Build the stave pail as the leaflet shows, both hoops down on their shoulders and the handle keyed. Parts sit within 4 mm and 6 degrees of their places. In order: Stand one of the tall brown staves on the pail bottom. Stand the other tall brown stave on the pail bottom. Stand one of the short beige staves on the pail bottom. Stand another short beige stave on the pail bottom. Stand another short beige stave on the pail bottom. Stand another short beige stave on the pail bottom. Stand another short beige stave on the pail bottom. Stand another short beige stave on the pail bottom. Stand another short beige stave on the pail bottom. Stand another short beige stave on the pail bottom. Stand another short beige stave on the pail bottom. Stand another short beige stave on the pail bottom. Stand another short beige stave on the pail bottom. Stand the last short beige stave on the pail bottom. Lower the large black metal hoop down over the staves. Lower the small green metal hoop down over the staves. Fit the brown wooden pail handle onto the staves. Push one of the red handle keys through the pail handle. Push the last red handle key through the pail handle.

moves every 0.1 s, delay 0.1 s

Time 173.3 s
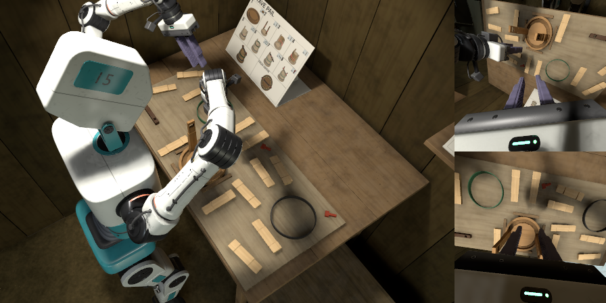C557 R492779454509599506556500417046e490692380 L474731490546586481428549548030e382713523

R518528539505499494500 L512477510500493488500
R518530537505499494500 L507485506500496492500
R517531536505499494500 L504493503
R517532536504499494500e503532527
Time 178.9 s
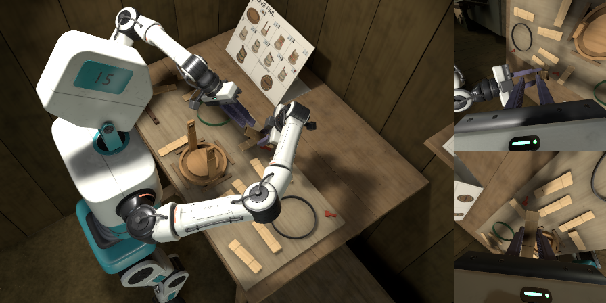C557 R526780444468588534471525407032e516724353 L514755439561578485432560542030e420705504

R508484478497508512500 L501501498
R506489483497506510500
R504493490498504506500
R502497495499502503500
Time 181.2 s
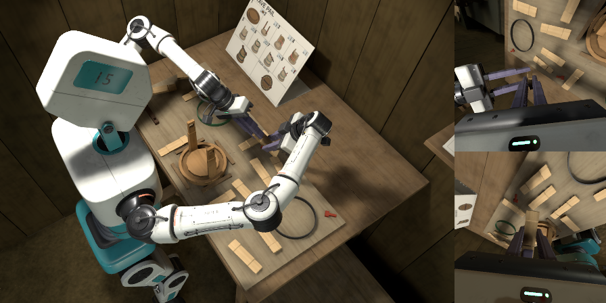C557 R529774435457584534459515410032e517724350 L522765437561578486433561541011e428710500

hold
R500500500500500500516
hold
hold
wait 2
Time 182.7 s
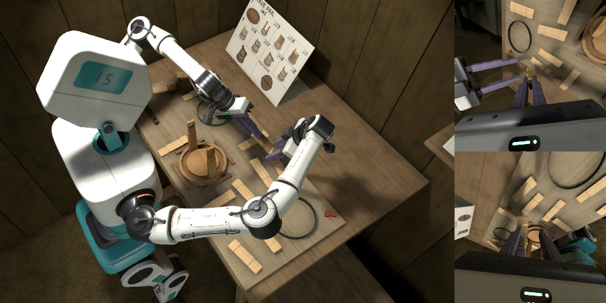C557 R532775421465589528450507414048e515721340 L520767437556582487429555543010e429710498

R498528461490510494500e494501465 L480514493504501515500
R498528461490510495494e493503468 L477514493505502516500
R499529461491510495500 L477514493504502517500
R499529460491510494500 L477514493504502516500
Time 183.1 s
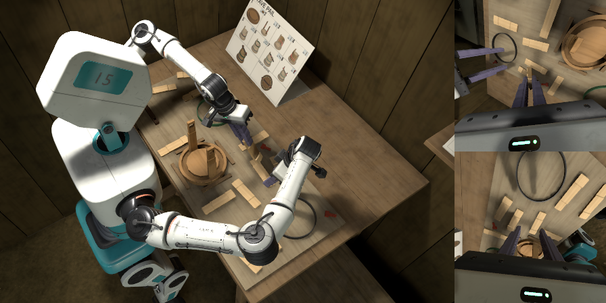C557 R531788404477595520437500423047e511722325 L510773434534594492419534548010e434710492

R498528460491510494500 L476514492504502516500
R498527460491510494500 L476514493504501516500
R499528461492510494500 L477514494504501516500e512502482
R499528461492510493500 L477515499503502514500
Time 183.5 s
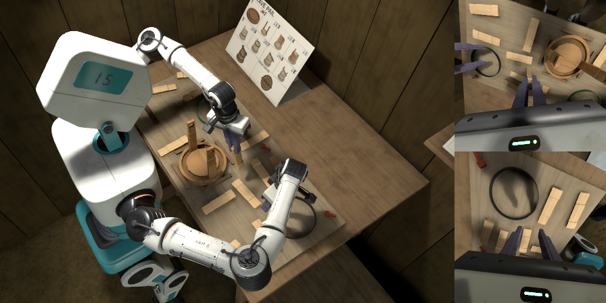C557 R530801386488599510425498434045e507726312 L500779431510599498415510551010e439711485

R498527461492510493500e489519475 L477516504502501511500
R498522468494508494500 L478517508
R499517475495506495500 L482516509501500502500
R499511484497504497500e495510491 L486513508
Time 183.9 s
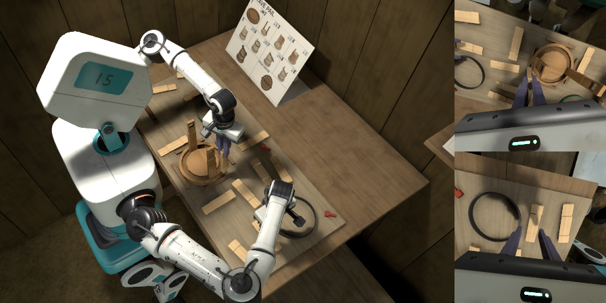C557 R529811372499600502417500444045e502733302 L490787434500600500415500552010e439713488

R499506492498503499500e498508495 L490510506500500500500
R500502497 L494506504
L497503503
L499501501
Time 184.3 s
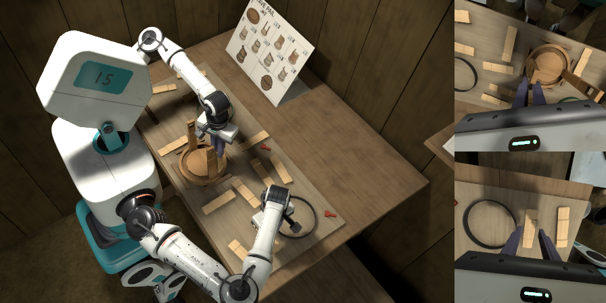C557 R529812370500600500416500446045e501735301 L487790436500600500415500552010e437714491

hold
hold
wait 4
R500508501 L499502501
R501515501500499500500 L498505502
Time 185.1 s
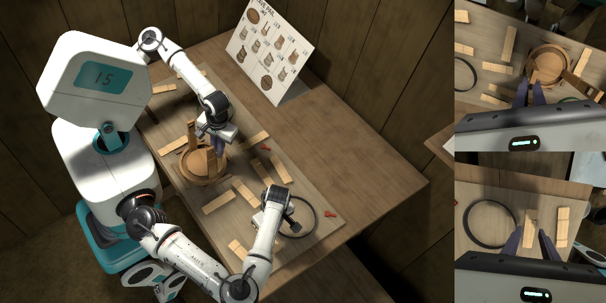C557 R529814370500600500416500446045e502736301 L487790436500600500415500552010e437714491

R501518501 L499506502
R500518501 L499505501
R500515500 L499506500
R500510500500500499460 L499506500
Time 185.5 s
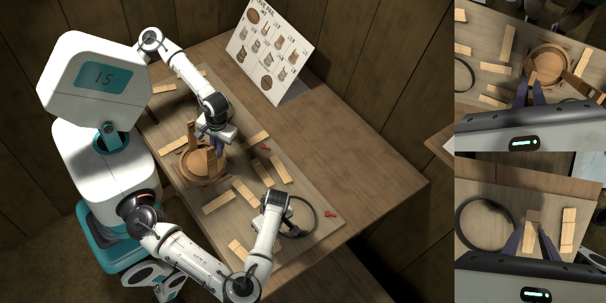C557 R529821370500600500416500446045e503737302 L487793436500600500415500552010e437715492

R500505500500500499460 L500507500
R500502500500500500460 L500507500
R500500500500500500460 L500506500
R500500500500500500490 L500504500
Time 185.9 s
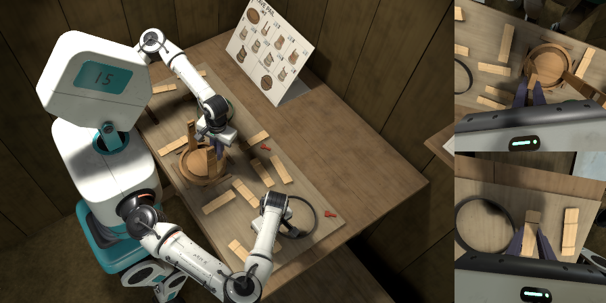C557 R529822370500600500416500446032e503737303 L486796436500600500415500552010e438716492

R500500500500500500490
R500500500500500500490
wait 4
R500495500 L500502500500501500514
R500489500
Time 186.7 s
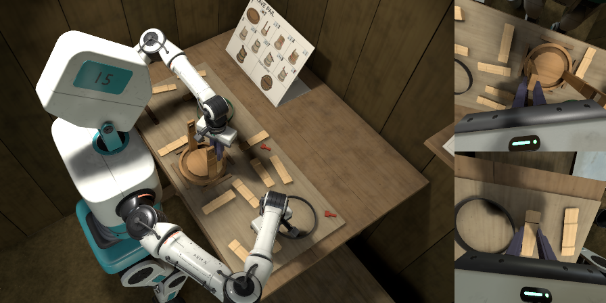C557 R529822370500600500416500446032e503737302 L486796436500600500415500552010e438716492

R500485500 L500502500500500500500
R500482502501500501500
R498480507503499505500
R495479515505497508500 L500498500
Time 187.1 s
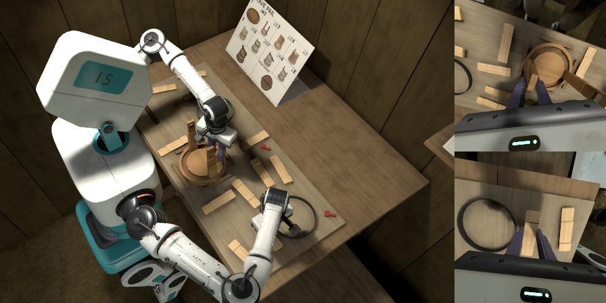C557 R529815371499600501416500445032e502736302 L487796436500600500415500552024e438716492

R491480527508495511500 L500493500
R489481537511495513500e511492518 L500488500
R488481541512495514500e512491521 L500482500
R488480541512494514500 L501478500
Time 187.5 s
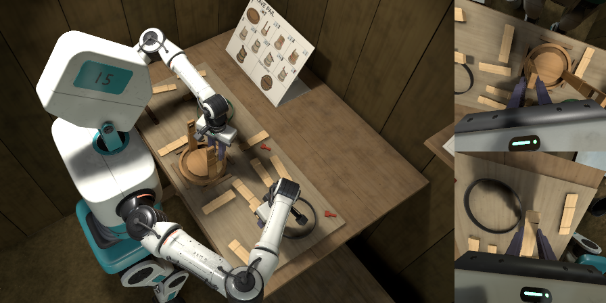C557 R525806384481597514421493439032e506733309 L486792436500600500415500552024e437714492

R488480540512495513500 L504475501497501497500
R488480540513495513500 L507473502494502493505
R488479541513495513500 L511472505492502490500e481494519
R488479541513496513500 L515473507490502488500e479496521
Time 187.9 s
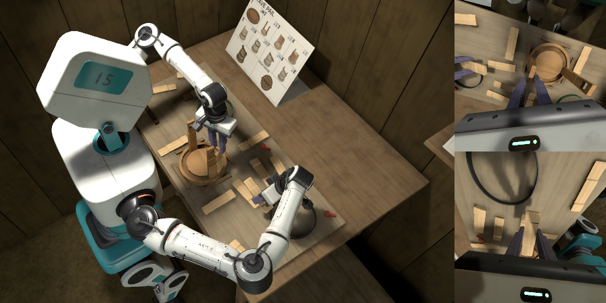C557 R520797402460587529429490431032e512732319 L489781437507600494416509554024e431711497

R488479540514496512500 L517473507490502487500
R488479540514496512500 L517472507490502487500
R489479540514496512500 L516471507490503487500
R489479538514497512500 L516472508491502487500
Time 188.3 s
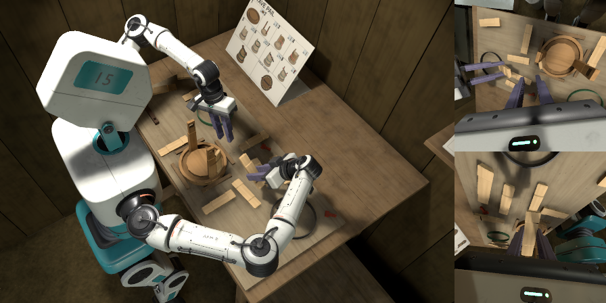C557 R515787420443571541435492424032e516736329 L496768440526594478422534553029e423712506

R491482532512498510500 L514477506492502489500
R494486525509498508500 L510482504494502491500
R496491516506499505500 L507488503496501494500
R498496508503500502500 L504494502498500497500
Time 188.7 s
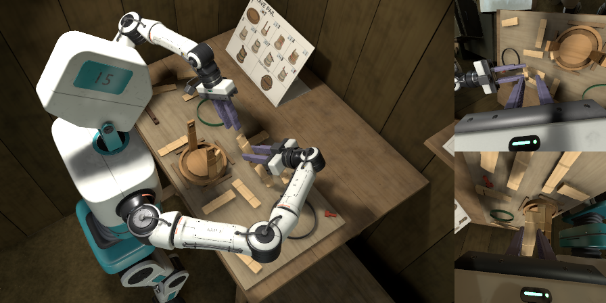C557 R512780433432554549439496420032e518739337 L502759442539586467431551551029e418715512

R499498502
hold
hold
hold
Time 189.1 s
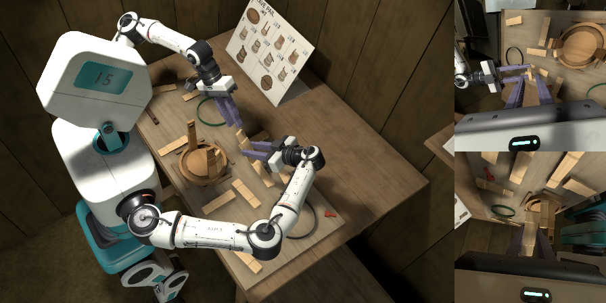C557 R511779435432553550439497421032e518739337 L502758443540585466431553550029e418715512

hold
L503507496
L507515493
L510521491499500500500
L511522491499500499500
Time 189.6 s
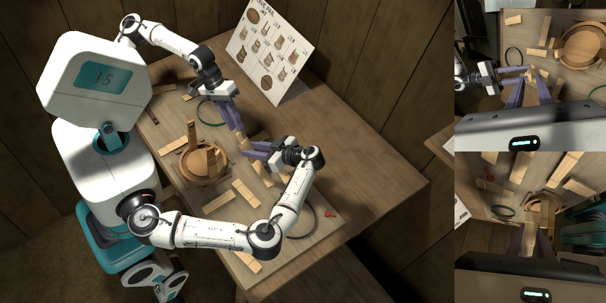C557 R511779434432553550439497421032e518739337 L505763440540585466431553550029e421717511

L509519492
L505513494
L503506498
L501502500
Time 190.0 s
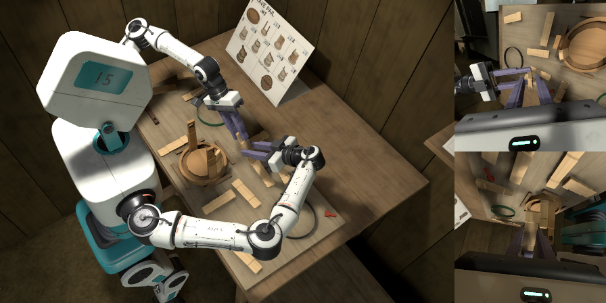C557 R511779434432553550439497421032e518739337 L508769437541584465432553550029e423720510

L500500500
L499500500500500500470
hold
L500499500
hold
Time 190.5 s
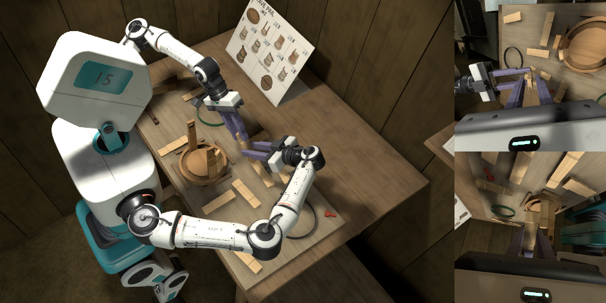C557 R511779434432553550439497421032e518739337 L507769438541584465432554550026e423720510

hold
hold
R500500500501500501516
hold
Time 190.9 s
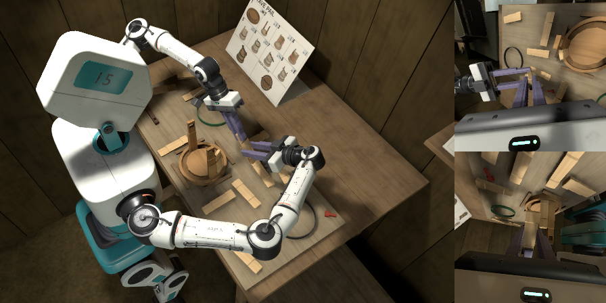C557 R511779434431553550439497421032e518740337 L507769437541585466432553550010e423720510

R500500500500500500500
hold
R501499500
R505496496
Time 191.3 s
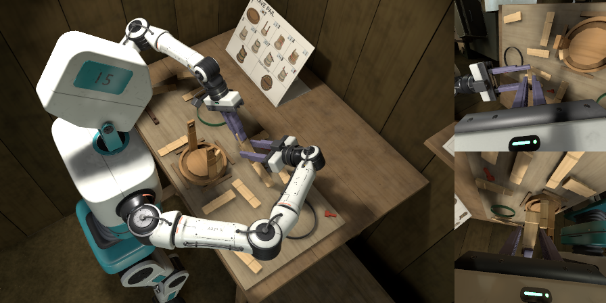C557 R512779434431553550439497421048e518740337 L507769437541584466432553550010e423720510

R510493491
R513495483497500496500
R511500474493501492500e496485485 L500501500
R503510464490501490500 L499502501501497503500
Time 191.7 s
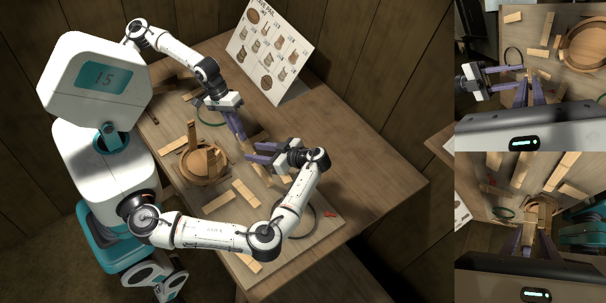C557 R516778427435559548439496421048e517736333 L508770437541584465432553550010e423720510

R497520456489501488503 L498503501502494507500
R495525453489502487500 L497506502503492510500e509488487
R494524453488502486500 L496508503503491512500
R494524453488501486494 L495509503504490512500
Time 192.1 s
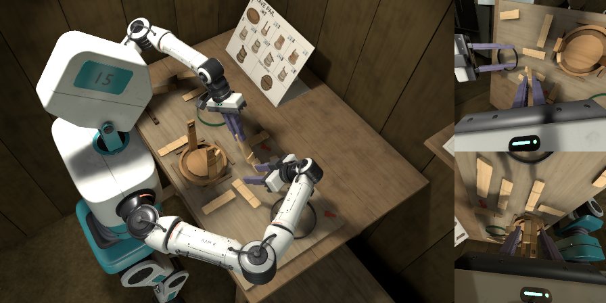C557 R514788407450578538435495424051e511733316 L506772439532591473420541543010e427716505

R495524453488501486500 L495509503504490511500
R495523453488502487500 L495508504505490511500
R494523453488502487505 L495508504505489511500
R494523453488501486500 L495509503506489511500
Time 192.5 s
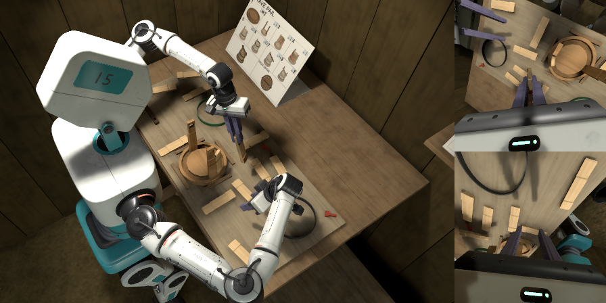C557 R511798386469592524432496427045e502736301 L504776440519597484408523531010e432713498

R495522453488501486500 L495509503506489511500
R495522452489502487500 L495508503506489510500
R495521454489502487500 L494508503506490509500
R496518461490502488500 L489511504506491507500
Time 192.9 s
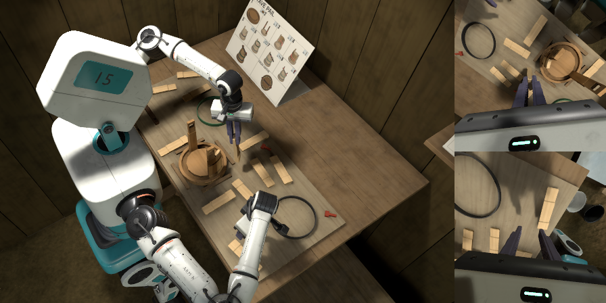C557 R508808365490599508429499430046e490743289 L502780442505600495402506517010e438712489

R497513470492502491500 L484515504505493506500
R498508481495501495500 L481516503
R499504491498500497500 L481516502500499501500
R499502497 L484513502
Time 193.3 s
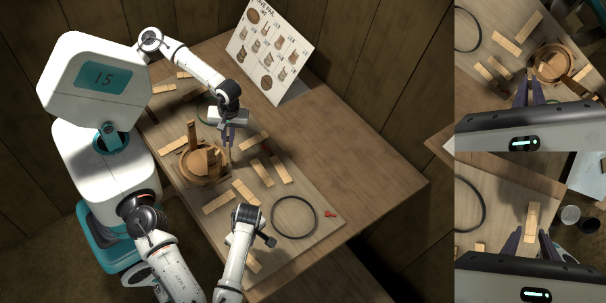C557 R507812356500600501428501431046e483747284 L494787443500600500401500510010e436713491

R500500499499500500500 L488510501
L493506500
R500500500 L497503500
L498501500
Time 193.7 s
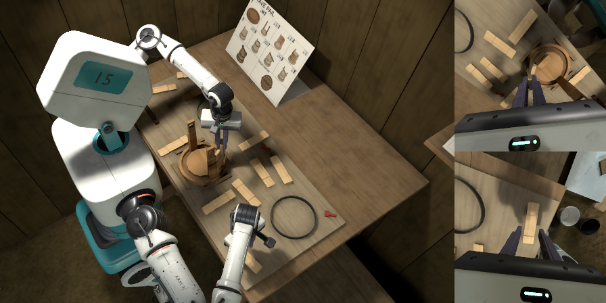C557 R507812356500600500428500431046e484746285 L490790443500600500401500510010e435713494

hold
hold
hold
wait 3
R501508500 L499502500501500500500
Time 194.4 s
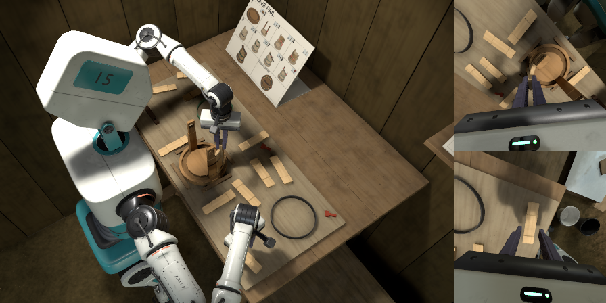C557 R507812356500600500428500431046e484746285 L490790443500600500401500510010e435713494

R501515500 L497505500
R501518500 L498506499e499498499
R501518500 L499505500
R500515500 L499505500
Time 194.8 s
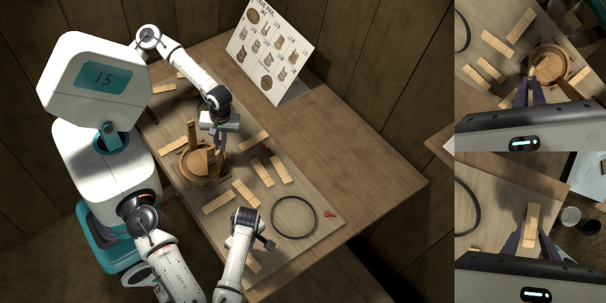C557 R508820356500600500428500431046e484747285 L489792443500600501401500510010e435713494

R500510500501500500460 L499506500
R500505500500500500460 L500507500
R500501500500500500460 L500508500
R500500500500500500460 L500506500
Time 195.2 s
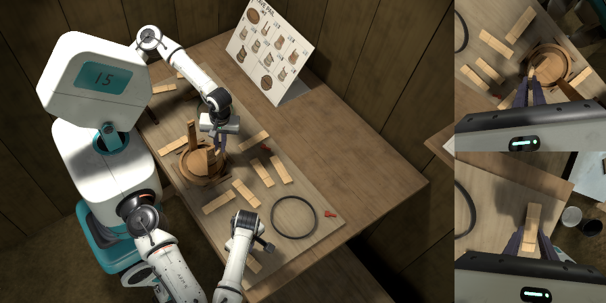C557 R508822356500600500428500431032e484747285 L489795443500600501401500510010e435714494

L501503500
L501502500
hold
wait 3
R500495500 L500502500500500500514
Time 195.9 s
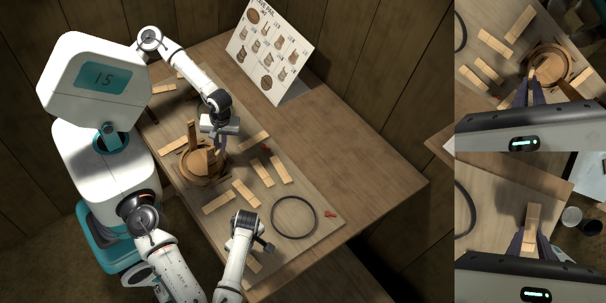C557 R508822356500600500428500431032e484747285 L489795443500600501401500510010e436715494

R500489500
R500485500
R500482501500499500500
R499481504501495502500
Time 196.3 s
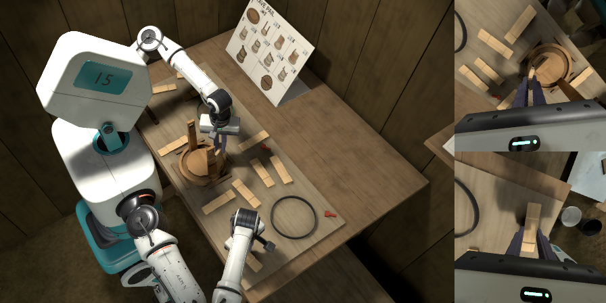C557 R508817356500600500428500431032e484747285 L489796443500600501401500510016e436715494

R498481508502490503500 L500500500
R496482513503486503500 L500494500
R494484517504484504500 L500487500
R493486519505483504500 L500481500
